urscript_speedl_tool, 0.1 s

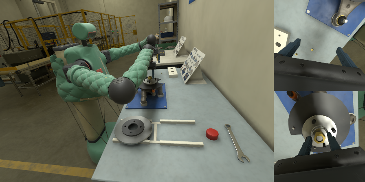R 60 368 945, 0 100 0, -95 0 30, 46. L 117 321 1206, 0 100 0, -100 0 -8, 110. Base. Camera 535, -6 45 89, 99 12 0

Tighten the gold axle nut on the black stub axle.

speedl(in_tool([0.004, 0.004, 0.005, -0.03, -0.02, -1.18]), a=5) # right
rq_move(149) # right
speedl(in_tool([0.000, 0.000, 0.000, 0.00, 0.00, 0.00]), a=5) # left
rq_move(0) # left
set_base([0.000, 0.000, 0.00])
